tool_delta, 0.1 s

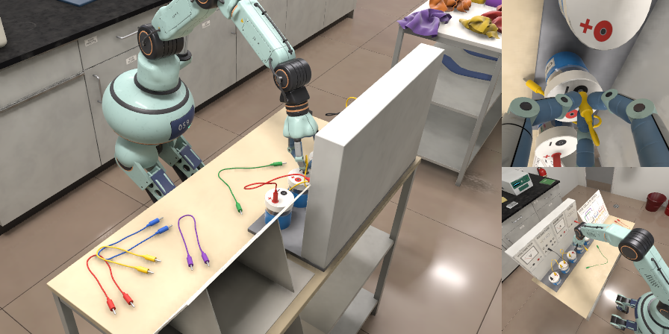R 170 858 1124, 20 94 -27, 62 -34 -71, 7, tips 0 -13 145, 10 5 144, -9 5 144. Base. Camera 984, 1 61 79, 100 -2 0

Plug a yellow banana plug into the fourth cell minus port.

R500500502500500500497t500517490i478488484m521488485 B500500500
